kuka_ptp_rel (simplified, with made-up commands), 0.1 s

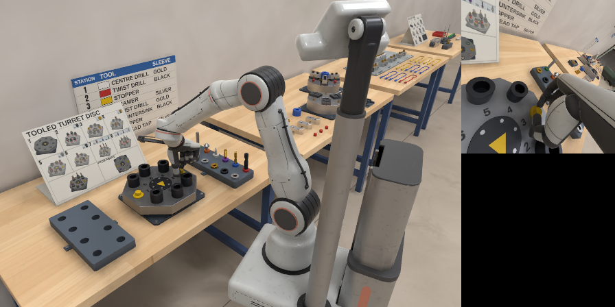R joints 8 15 112 -64 56 84, 589 -195 70, -1 0 -100, 26 -97 0, 9, tips 24 46 155, 25 87 157, 9 64 89, -14 60 80, -31 59 72. Torso joints 449. Base. Camera -131 803 855, 39 -78 -50, -89 -45 1

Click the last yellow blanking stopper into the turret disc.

PTP_REL {A1 0.35, A2 -0.84, A3 -0.11, A4 0.43, A5 0.51, A6 -1.35}
GRIP(15.8)
SET_thumb({thumb_x -0.2, thumb_y -2.4, thumb_z 0.1})
SET_index({index_x -0.5, index_y 3.1, index_z -0.5})
SET_middle({middle_x 0.0, middle_y -0.4, middle_z 4.7})
SET_ring({ring_x 0.1, ring_y -0.5, ring_z 1.1})
SET_little({little_x -0.3, little_y -0.5, little_z 0.9})
